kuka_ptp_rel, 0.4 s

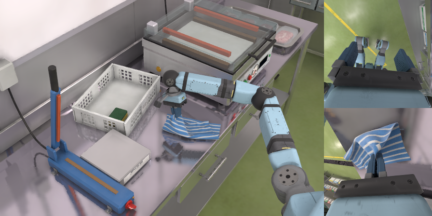R joints 65 100 -62 80 106 -107 -63, 351 -804 933, -13 27 -95, 70 -65 -28, 3. L joints 89 9 -64 86 87 -115 76, 575 -14 1031, 0 0 -100, 0 -100 0, 94. Torso joints 117. Camera 609 420 2071, -11 -74 -66, -99 15 1

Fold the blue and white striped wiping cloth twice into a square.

R: PTP_REL {A1 -1.04, A2 -1.36, A3 -0.89, A4 -4.28, A5 0.23, A6 -0.78, A7 -3.04}
R: GRIP(1.3)
